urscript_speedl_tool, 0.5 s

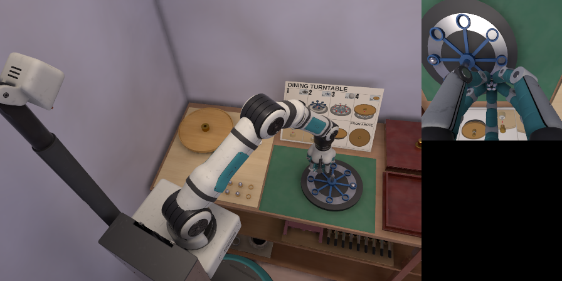R 258 1223 771, -1 100 0, -33 0 94, 15, tips 0 -16 145, 15 -5 145, 9 12 145, -9 12 145, -15 -5 145. Base. Camera 1352, -13 78 62, 99 17 0

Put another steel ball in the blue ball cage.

speedl(in_tool([-0.213, -0.040, 0.057, 0.00, 0.00, 0.00]), a=5)
rq_move(255)
set_thumb([0.000, 0.000, 0.000])
set_index([0.000, 0.000, 0.000])
set_middle([0.000, 0.000, 0.000])
set_ring([0.000, 0.000, 0.000])
set_little([0.000, 0.000, 0.000])
set_base([0.000, 0.000, 0.000])
